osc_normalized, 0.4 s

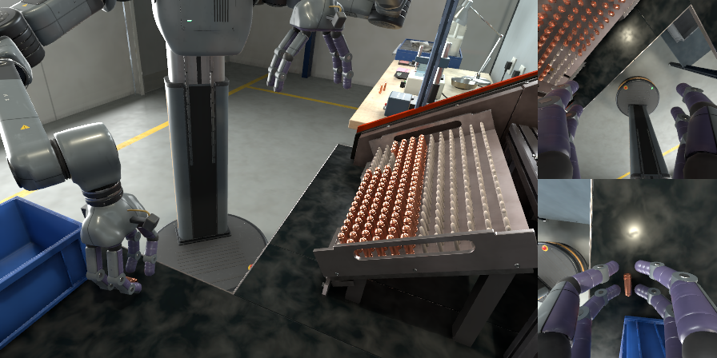R 696 -279 26, 8 11 -99, 80 -60 0, 25, tips 22 -22 176, 22 22 176, -22 22 176, -22 -22 176. L 513 153 340, 0 0 -100, 0 -100 0, 151, tips 22 88 176, 22 -88 176, -22 -88 176, -22 88 176. Camera 1220 -228 546, -79 33 -51, 35 93 7

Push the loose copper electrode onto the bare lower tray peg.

[0.002, -0.004, -0.034, 0.000, 0.000, 0.000, 0.67, 0.000, 0.000, 0.000, 0.000, 0.000, 0.000, 0.000, 0.000, 0.000, 0.000, 0.000, 0.000, 0.000, 0.000, 0.000, 0.000, 0.000, 0.000, -1.00, 0.000, 0.000, 0.000, 0.000, 0.000, 0.000, 0.000, 0.000, 0.000, 0.000, 0.000, 0.000]
